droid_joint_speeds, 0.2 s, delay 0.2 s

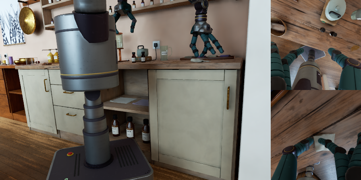R joints -29 75 -28 61 12 54 88, 821 75 958, -2 2 -100, 24 -97 -3, 18, tips 0 -25 232, 37 164 207, 0 22 234, -37 158 212. L joints -79 14 -121 135 -4 38 116, 335 476 1187, 1 1 -100, 90 -43 1, 104, tips 0 68 232, 37 -160 210, 0 -65 234, -37 -164 207. Torso joints 242. Camera -14 -1203 992, 24 95 -20, 97 -25 -5

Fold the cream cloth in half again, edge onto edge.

[0.02, 0.05, 0.01, -0.02, 0.01, -0.03, 0.00, 0.91, 0.000, 0.000, 0.000, 0.000, 0.000, 0.000, 0.000, 0.000, 0.000, 0.000, -0.005, 0.005, 0.00, 0.00, 0.00, 0.00, 0.00, 0.00, 0.00, 0.48, 0.000, 0.000, 0.000, 0.000, 0.000, 0.000, 0.000, 0.000, 0.000, 0.000, 0.000, 0.000, 0.000]
